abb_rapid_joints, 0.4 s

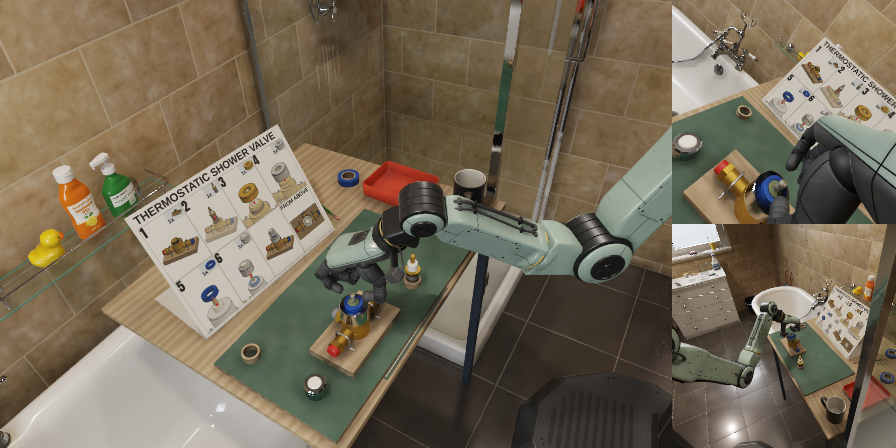R joints -32 24 97 -18 -89 26, 641 288 946, 0 0 -100, 100 0 0, 22, tips 22 27 128, 22 85 130, 8 52 88, -13 48 78. Torso joints 669. Camera 342 872 1691, 36 -67 -65, -91 -41 -9
MoveAbsJ [-31.5,24.5,97.1,-18.4,-89.0,26.3], vmax, fine, tool0;
g_MoveTo 22.3;
Set_thumb [21.9,27.3,128.4];
Set_index [22.4,85.0,130.1];
Set_middle [8.0,52.4,88.3];
Set_ring [-13.3,48.4,78.4];
Set_torso [669.4];

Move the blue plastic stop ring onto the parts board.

MoveAbsJ [-31.6,23.2,95.6,-18.4,-86.2,27.3], vmax, fine, tool0;
g_MoveTo 23.7;
Set_thumb [22.7,25.8,128.5];
Set_index [22.2,85.6,130.2];
Set_middle [8.0,52.9,90.1];
Set_ring [-13.3,48.3,79.1];
